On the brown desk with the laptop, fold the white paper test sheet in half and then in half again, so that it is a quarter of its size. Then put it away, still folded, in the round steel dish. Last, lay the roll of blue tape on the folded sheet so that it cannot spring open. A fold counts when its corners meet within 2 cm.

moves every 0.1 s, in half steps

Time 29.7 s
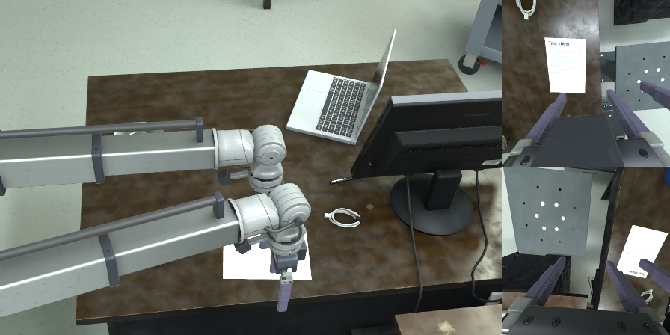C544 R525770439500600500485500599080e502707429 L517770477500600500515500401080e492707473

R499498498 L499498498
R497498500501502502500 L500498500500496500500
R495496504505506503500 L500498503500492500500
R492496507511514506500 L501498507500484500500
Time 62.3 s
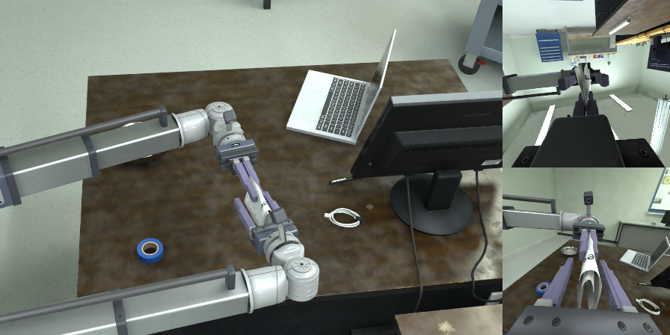C544 R510745478465517592594501535049e508734413 L514736469535502406594500535002e470734516

R505496485 L495498504
R511496467502500499505 L494498511
R520496440 L490498522
R527496424502500499503 L488498532502498499500
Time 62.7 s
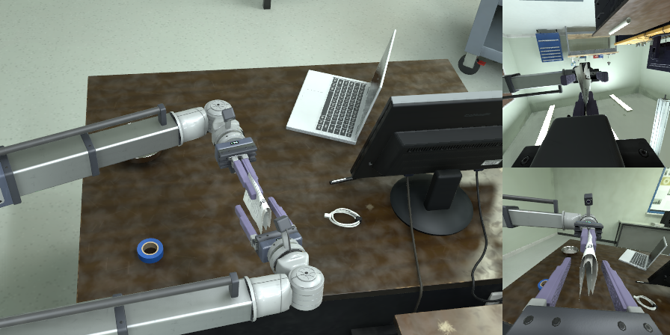C544 R513745472465517592594500535059e510734408 L513736471535502406594500535002e469734518

R530494418 L483504541505498496500
R525494428 L481510551509496495500
R516496452 L478520564515490490500
R507496475500500500505 L477528571521488484500
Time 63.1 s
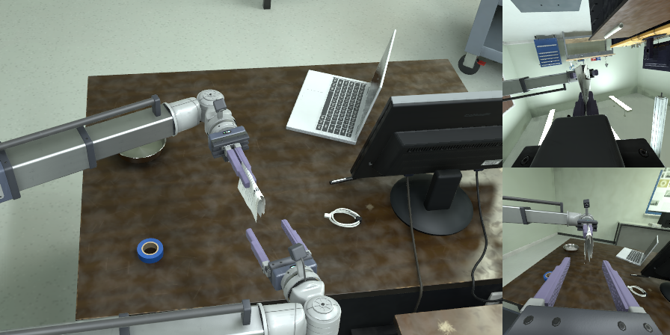C544 R518745457466516593594500535062e515734395 L509738482539506408592494538002e464734527

R501496492 L475534578527486482500
L473538582530486482500
L469540583532486482500
R499498498500500500505 L464540584532486482500
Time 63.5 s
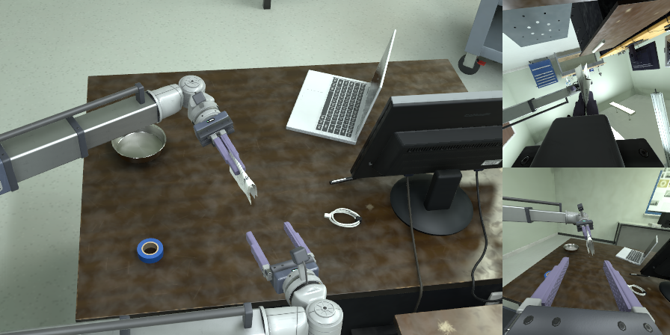C544 R518745456466516593594500535067e515734394 L504746499549518415586474544002e453734537

L461538587534488484500
L458538586535490485500
L456540586535490485500
R499496498500500500505 L451538584536490487500
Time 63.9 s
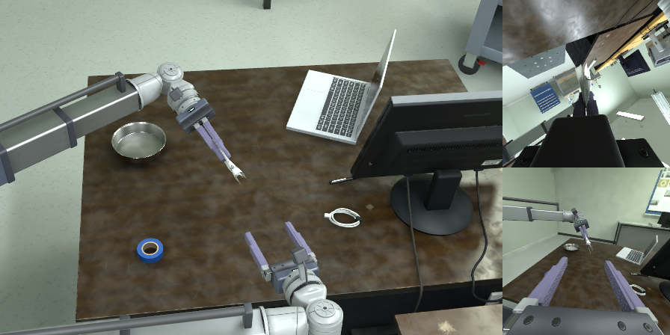C544 R518745456466516593594500535072e515734394 L496754517558531425579454542002e441734547

L447538586536492490500
L444538585536494490500
L441538585537496491500
L436538585539496493500
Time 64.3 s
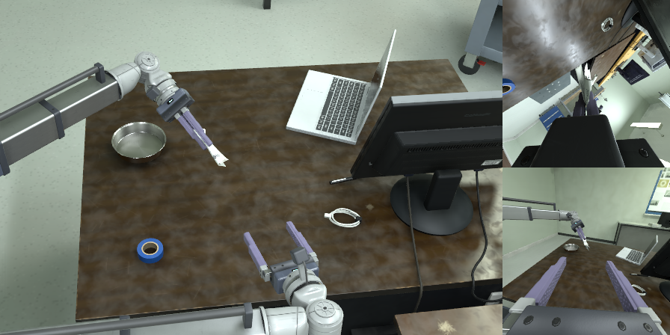C544 R518745456466516593594500535077e515734394 L485763535564544438572439531002e427734555

L433536582537496494500
L429534580537498497500
L428534579537500497500
L425534578537500500500
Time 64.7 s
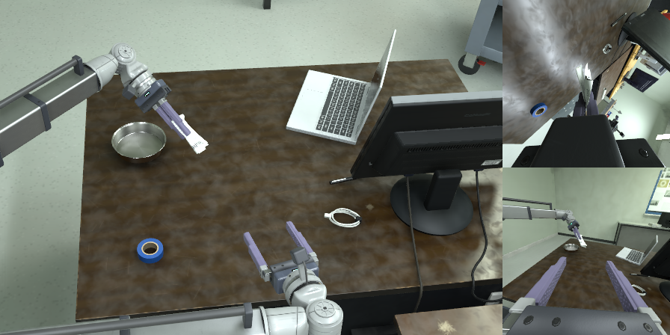C544 R518745456466516593594500535077e515734394 L470770552567556452570430515002e413734562

L423532572535500501500
L418530571535502501500
L417530569535504504500
L414530569534504505500
